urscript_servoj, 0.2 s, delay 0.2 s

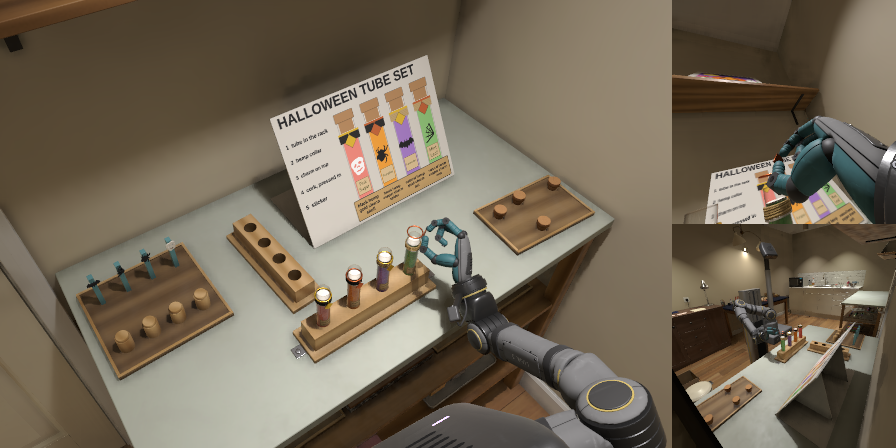R joints 120 63 61 123 102 66 -126, 401 -292 184, 93 35 8, 19 -69 70, 3, tips 14 27 91, 16 47 92, 5 36 58. Torso joints 503. Base. Camera -69 240 960, 55 -39 -74, -58 -82 0
servoj([2.0988, 1.1036, 1.0725, 2.1385, 1.7717, 1.1524, -2.2059])
rq_move(246)
set_thumb([0.014, 0.027, 0.091])
set_index([0.016, 0.047, 0.092])
set_middle([0.005, 0.036, 0.058])
set_torso([0.503])
set_base([0.000, 0.000, 0.0000])

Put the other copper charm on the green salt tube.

servoj([2.1031, 1.0942, 1.0831, 2.1411, 1.7795, 1.1487, -2.2006])
rq_move(255)
set_thumb([0.015, 0.030, 0.090])
set_index([0.016, 0.044, 0.090])
